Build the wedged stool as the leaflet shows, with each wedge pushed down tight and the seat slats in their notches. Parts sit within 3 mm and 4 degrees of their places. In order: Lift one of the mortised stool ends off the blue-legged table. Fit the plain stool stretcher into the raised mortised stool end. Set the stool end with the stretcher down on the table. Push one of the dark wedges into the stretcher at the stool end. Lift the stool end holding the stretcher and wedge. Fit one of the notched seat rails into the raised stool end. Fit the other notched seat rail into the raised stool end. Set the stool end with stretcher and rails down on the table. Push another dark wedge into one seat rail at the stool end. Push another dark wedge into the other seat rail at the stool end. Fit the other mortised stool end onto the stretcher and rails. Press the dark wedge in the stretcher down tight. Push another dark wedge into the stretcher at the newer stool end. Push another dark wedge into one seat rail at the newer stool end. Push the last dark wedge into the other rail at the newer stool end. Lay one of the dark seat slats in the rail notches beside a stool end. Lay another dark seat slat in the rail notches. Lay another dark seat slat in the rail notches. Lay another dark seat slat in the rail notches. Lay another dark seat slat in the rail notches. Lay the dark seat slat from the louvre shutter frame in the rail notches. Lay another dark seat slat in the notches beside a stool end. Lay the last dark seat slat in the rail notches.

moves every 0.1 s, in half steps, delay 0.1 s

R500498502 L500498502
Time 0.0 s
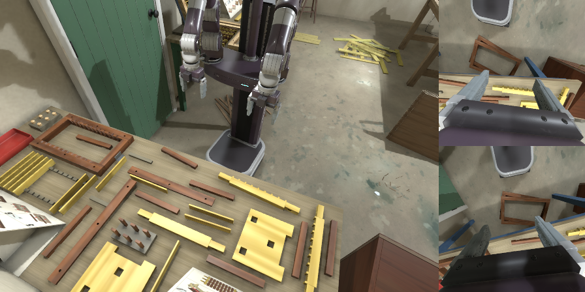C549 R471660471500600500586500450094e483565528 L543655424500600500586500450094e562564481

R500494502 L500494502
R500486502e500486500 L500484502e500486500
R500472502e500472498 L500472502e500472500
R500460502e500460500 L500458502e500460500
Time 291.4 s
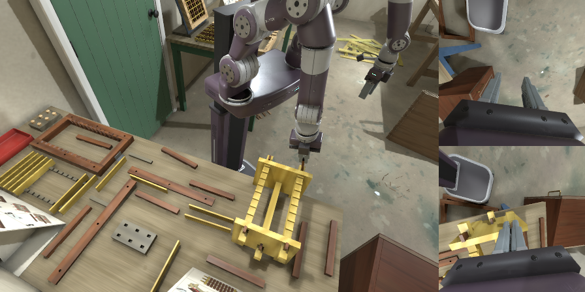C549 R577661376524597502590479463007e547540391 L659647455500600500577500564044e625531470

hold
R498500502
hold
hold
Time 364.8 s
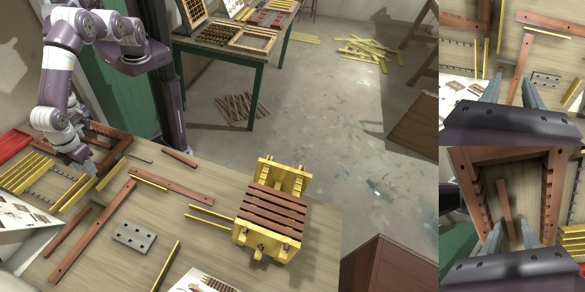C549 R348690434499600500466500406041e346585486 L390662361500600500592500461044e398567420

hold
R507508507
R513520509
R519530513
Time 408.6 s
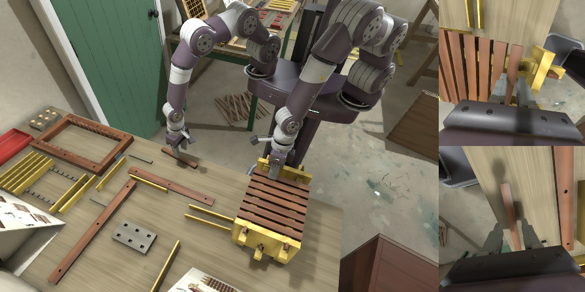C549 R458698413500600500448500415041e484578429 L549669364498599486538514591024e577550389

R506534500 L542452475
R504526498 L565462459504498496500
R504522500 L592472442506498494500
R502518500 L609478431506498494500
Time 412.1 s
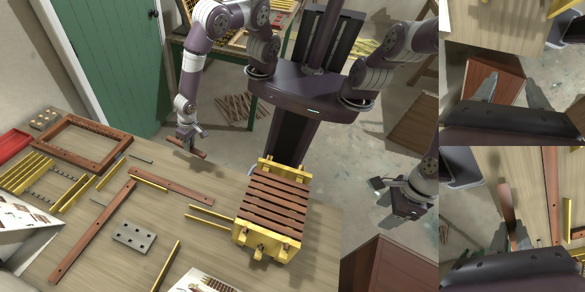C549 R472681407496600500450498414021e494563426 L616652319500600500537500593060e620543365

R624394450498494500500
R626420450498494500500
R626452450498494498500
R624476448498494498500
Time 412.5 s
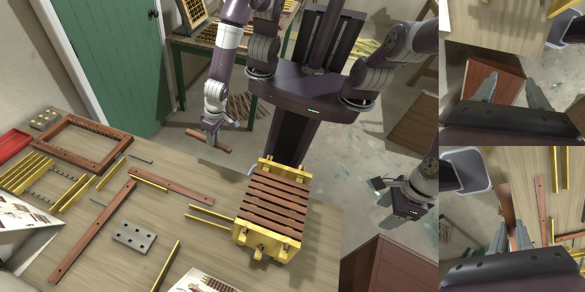C549 R497661396494600499453496412021e517545427 L616652319500600500537500593060e620543365

R626492448496494498500
R626500448496494498500
R626502450496494496500
R628500450494494496500
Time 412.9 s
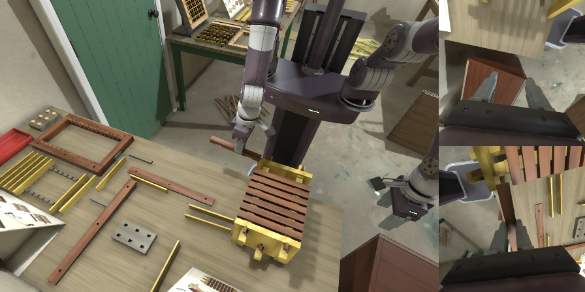C549 R523659384493600497457494410021e532543423 L616652319500600500537500593060e620543365

R628498450494496496500
R626500448494496496500
R616504451496494496500
R603510456496494496500
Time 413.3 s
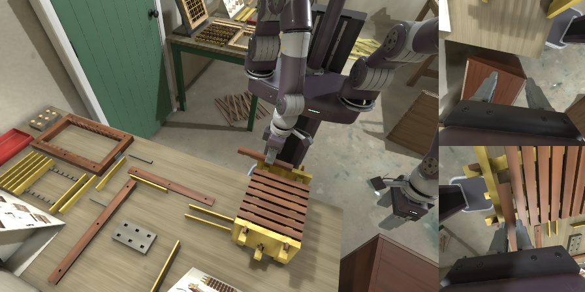C549 R549659373494600493460491409021e546545418 L617652319500600500537500593060e620543365

R580520468496496496500
R553528480
R525528492498498496500
R508520499
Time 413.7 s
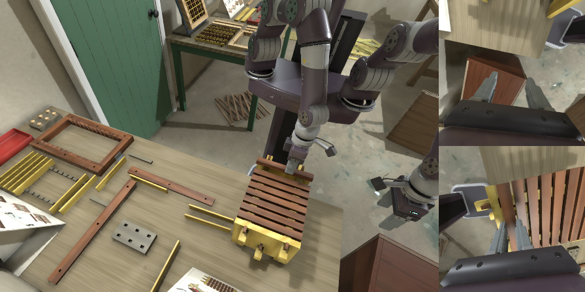C549 R564664366495599491462490408021e555551413 L617652319500600500537500593060e620543365

R500510502
R498502502
hold
hold
hold
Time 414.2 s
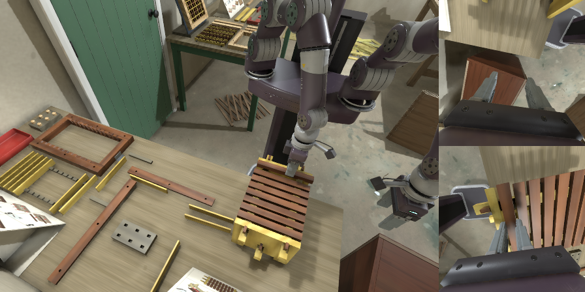C549 R564666366496599490463490408021e556553411 L617652319500600500537500593060e620543365

hold
R498498504
hold
R498498504
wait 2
R498500502
R496504502
R496508504500502502500
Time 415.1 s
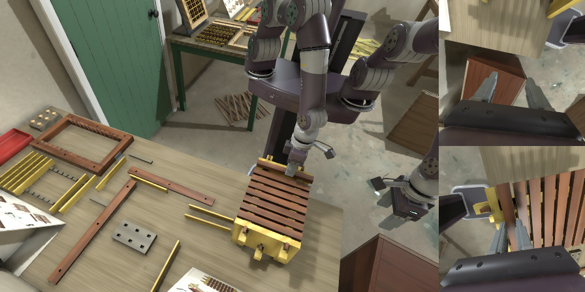C549 R564667366496599491463490408021e556553411 L616652319500600500537500593060e620543365

R496508504
R496508502498500502500
R496506502
R498504504
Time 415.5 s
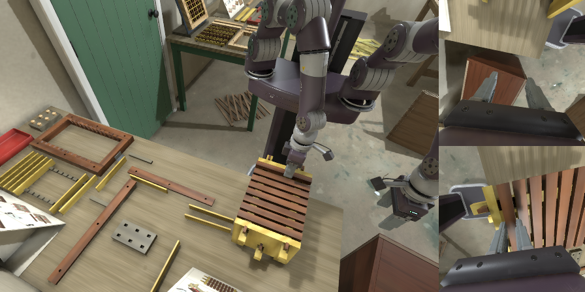C549 R563669366495599490463489408021e556554410 L617652319500600500537500593060e620543365

R498502504
hold
R498502504
hold
R498504504
R498506504
R498498502500500500500
hold
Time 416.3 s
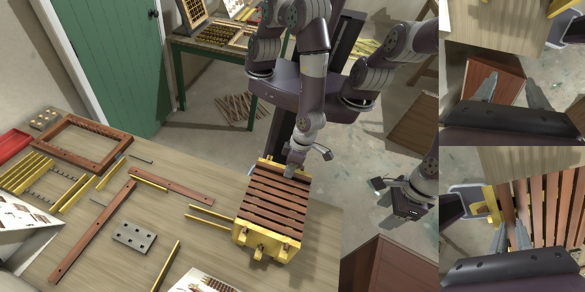C549 R563669366494599490463488408021e556555410 L617652319500600500537500593060e620543365

hold
hold
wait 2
R500496504
R502494504
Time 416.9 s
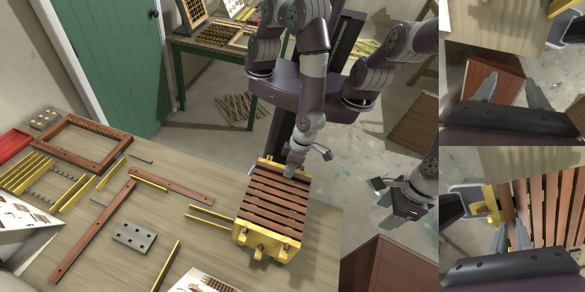C549 R563669366495599490463488408021e556555410 L616652319500600500537500593060e620543365

R502492502
R502492502
R500494502502500498500
R500496504
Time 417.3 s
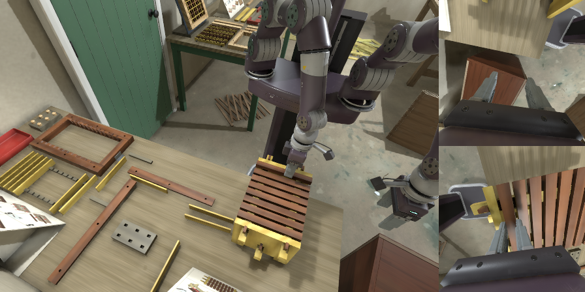C549 R563668366494599490463488408021e556554411 L616652319500600500537500593060e620543365

R500498502500500500500
hold
hold
R498498504
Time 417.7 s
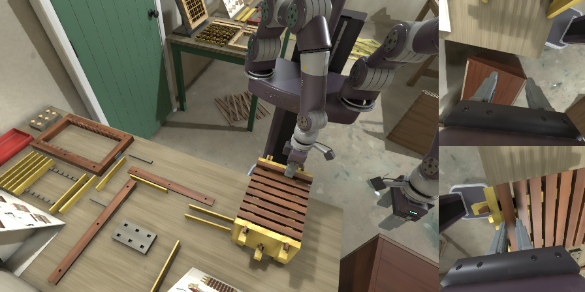C549 R563668366495599490463489408021e556554411 L616652319500600500537500593060e620543365

R498500504
R498502502
R498504502
R498504504
R498504504
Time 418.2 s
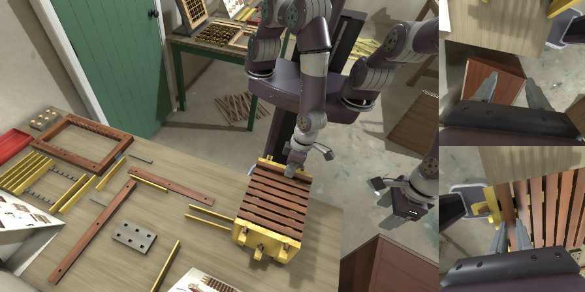C549 R563668366495599491463489408021e556554410 L616652319500600500537500593060e620543365

hold
hold
R502498502
R500500502
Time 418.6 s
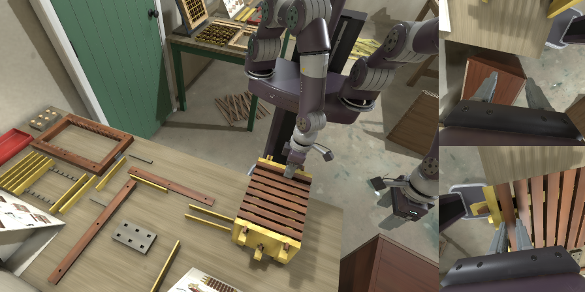C549 R563669366495599490463489408021e556555410 L616652319500600500537500593060e620543365

hold
R498500506
hold
R498500504504500498500
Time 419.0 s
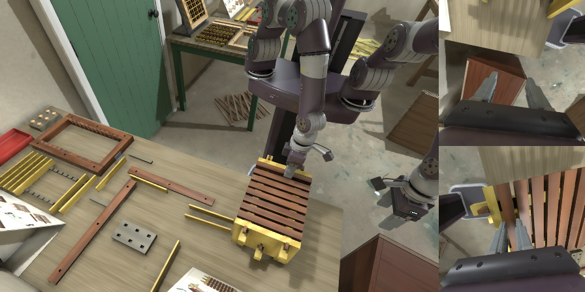C549 R563670366495599490463489408021e556555410 L616652319500600500537500593060e620543365

R500502502510500495500
R500502502514500495500
R500502500512500495500
R500502502508500497500
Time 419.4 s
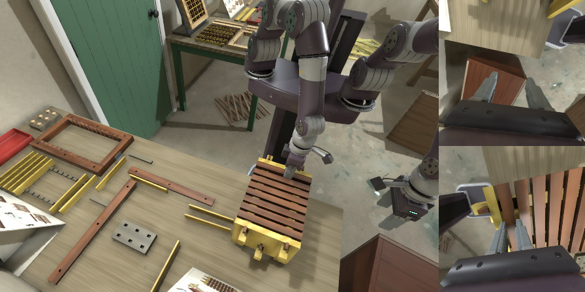C549 R563670366498600498462497407021e556556408 L616652319500600500537500593060e620543365

R500498504496500502500
hold
hold
hold
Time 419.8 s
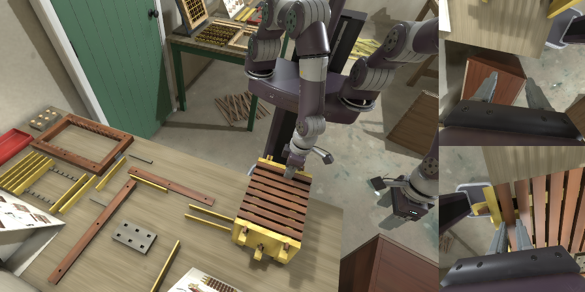C549 R563670366497600497462496407021e556556408 L617652319500600500537500593060e620543365

hold
hold
R498500504498500500514
R498500504498500500504
hold
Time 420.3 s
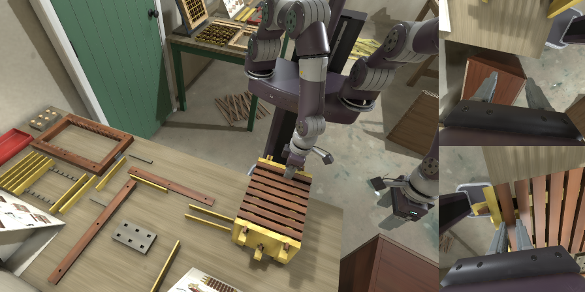C549 R563670366497600497462496407021e556556408 L617652319500600500537500593060e620543365

hold
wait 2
R500490504
R500474506
R501446510
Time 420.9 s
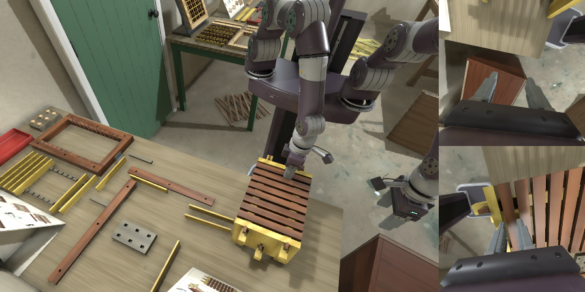C549 R563669366497600497462496408025e556556408 L616652319500600500537500593060e620543365

R503420518
R509402537502500498500
R512396555504500498536
R515408565506500498500
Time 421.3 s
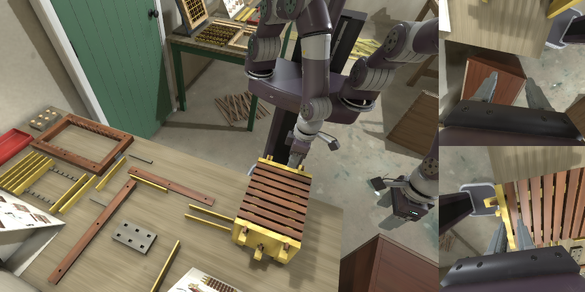C549 R564655370498600496462496408025e554545417 L616652319500600500537500593060e620543365

R517430563
R514458549
R508478529504500500500
R503490514
